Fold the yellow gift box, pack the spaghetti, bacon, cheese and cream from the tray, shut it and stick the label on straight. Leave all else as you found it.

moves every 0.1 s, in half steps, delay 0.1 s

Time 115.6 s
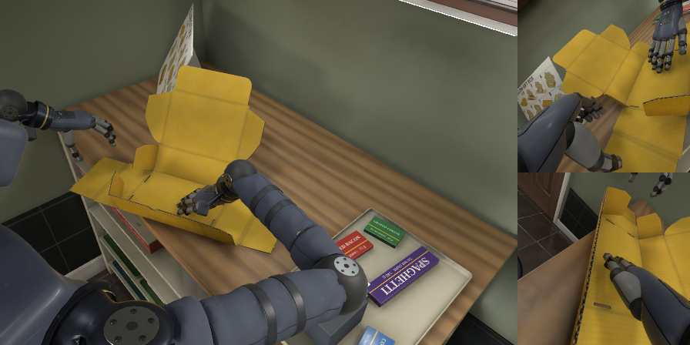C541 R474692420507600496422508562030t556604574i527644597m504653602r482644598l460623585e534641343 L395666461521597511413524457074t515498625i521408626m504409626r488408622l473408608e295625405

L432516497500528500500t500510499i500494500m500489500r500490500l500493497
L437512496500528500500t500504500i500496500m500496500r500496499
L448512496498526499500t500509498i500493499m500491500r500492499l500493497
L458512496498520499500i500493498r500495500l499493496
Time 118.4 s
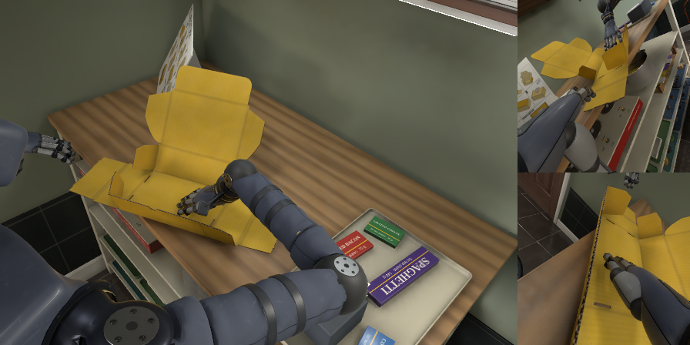C541 R474692420508600495422509562030t556604574i527644597m504653602r482644598l460623585e534641343 L356687462527596501404527496096t516537606i521370607m504370608r488369604l469375583e289624396

L490546504
L499544502
L507542499
Rm502489510 L512540498
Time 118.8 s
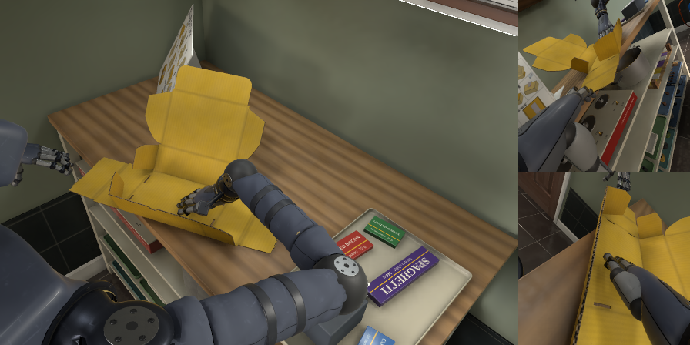C541 R474692420508600495422509562030t556604574i527644597m504653602r482644598l460623585e534641343 L354697462527596501404527498096t516537606i521370607m504370608r488369604l469375583e291626398

L516536498
L517530496
L520522493
L527516492
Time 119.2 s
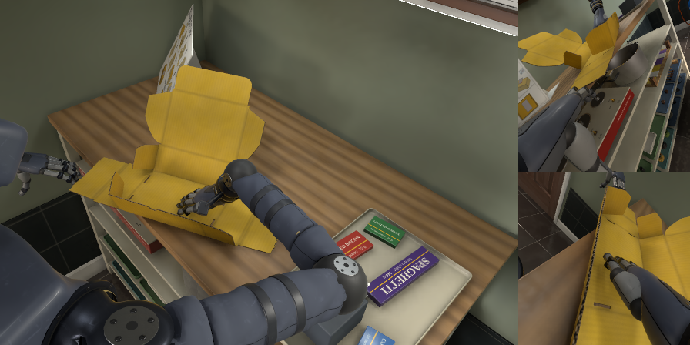C541 R474692420508600495422509562030t556604574i527644597m504653602r482644598l460623585e534641343 L356705461527596501404527498096t516537606i521370607m504370608r488369604l469375583e293628401

Rm502489511 L534512490
L538510487
L535508488e505498509
L532508491
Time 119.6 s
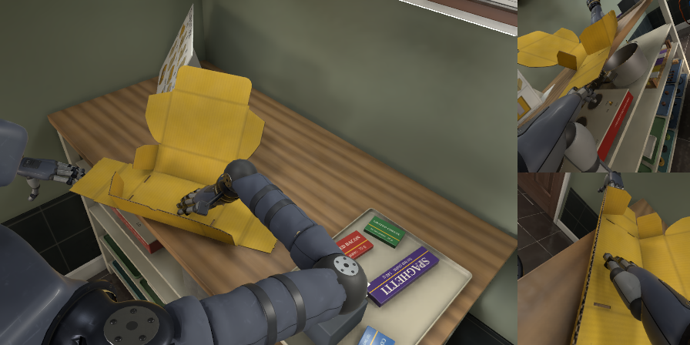C541 R474692420508600495422509562030t556604574i527644597m504653602r482644598l460623585e534641343 L363707459527596501404527498096t516537606i521370607m504370608r488369604l469375583e293629402

L524504494500502500500
hold
L502500501
Rm502489511
